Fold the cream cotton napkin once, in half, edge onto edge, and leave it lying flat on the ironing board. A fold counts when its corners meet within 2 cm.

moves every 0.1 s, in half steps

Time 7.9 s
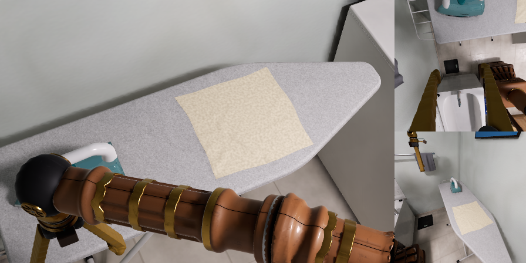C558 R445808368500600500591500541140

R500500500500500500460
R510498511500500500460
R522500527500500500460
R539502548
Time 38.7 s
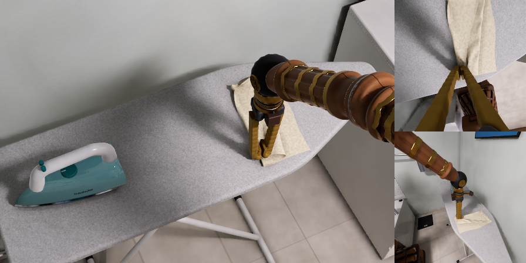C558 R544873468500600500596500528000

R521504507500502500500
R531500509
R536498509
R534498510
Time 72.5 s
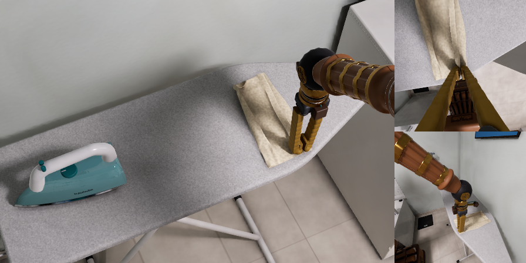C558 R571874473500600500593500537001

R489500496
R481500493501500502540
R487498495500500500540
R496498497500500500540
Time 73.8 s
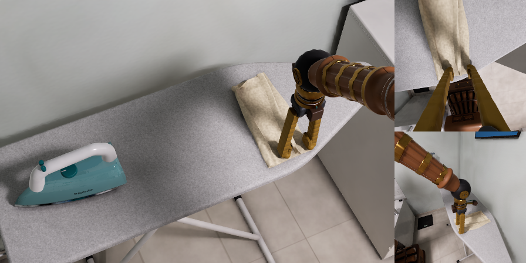C558 R568874472500600500593500537048

R520502510
R525502510
R525500510
R523498511
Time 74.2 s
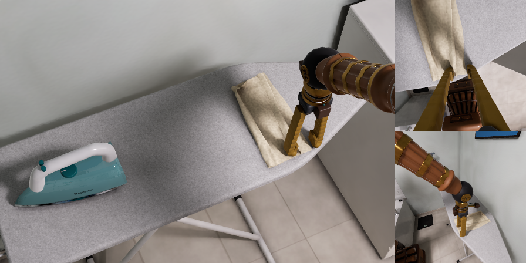C558 R573874474500600500593500537048

R526500512
R526500512
R526500512
R525498510
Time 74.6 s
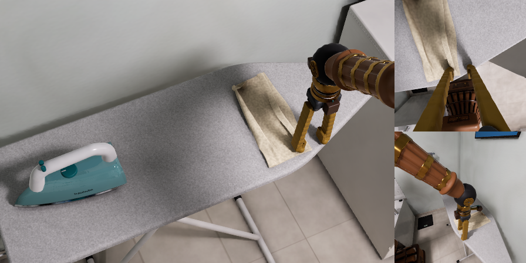C558 R578874477500600500593500537048

R526500512
R526500512
R523500511
R514498506
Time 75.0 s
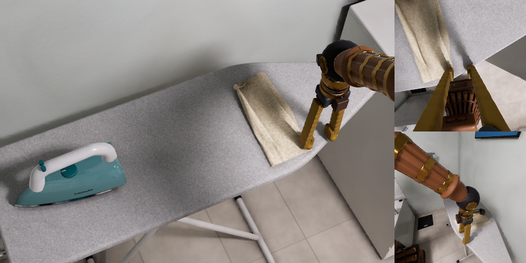C558 R584874480500600500593500537048

hold
hold
hold
hold
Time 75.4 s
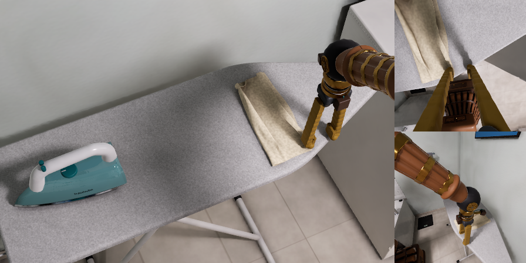C558 R584874480500600500593500537048

R500500500
hold
R500494500
R498480501
R495464507
R486448518
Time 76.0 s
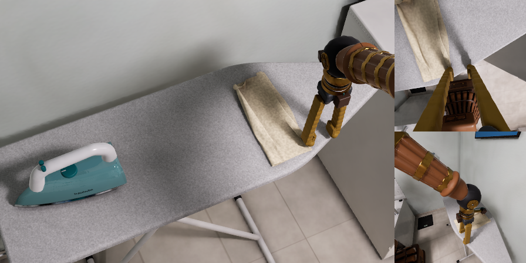C558 R584870480500600500593500537048

R475440530
R460440546
R449448560
R443458570
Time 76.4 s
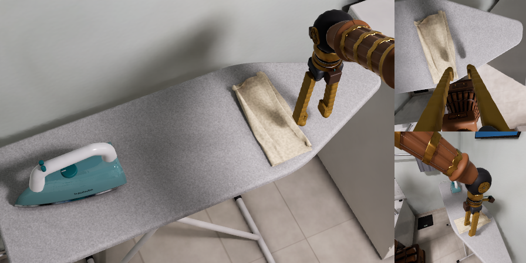C558 R576857490500600500593500537048

R441472575
R440482578
R445490575
R453496567
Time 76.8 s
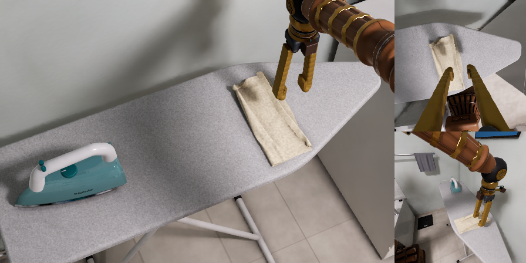C558 R563853506501600499593500538048

R464500555
R477504540
R487504524
R494502512
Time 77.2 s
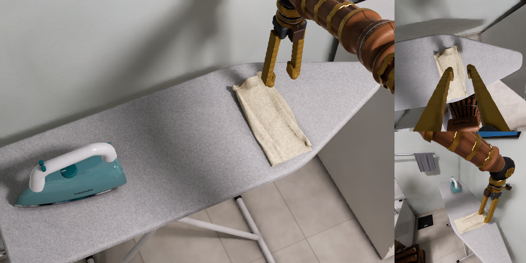C558 R558853515501600499593500537048

hold
hold
hold
R493508512
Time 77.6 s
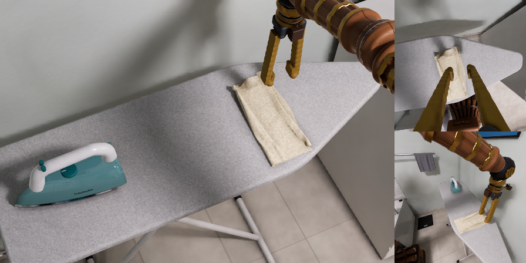C558 R558853515500600500593500537048

R487520528
R481534543
R477542549501502502500
R477552549
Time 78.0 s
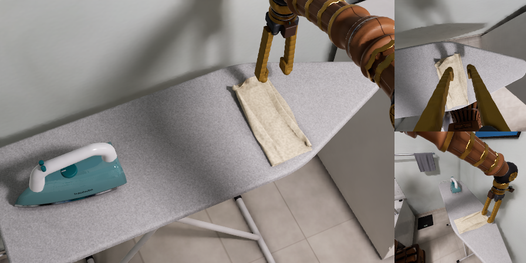C558 R554860524500600499593500537048

R481558543503500501500
R487556528
R494546514
R498532505
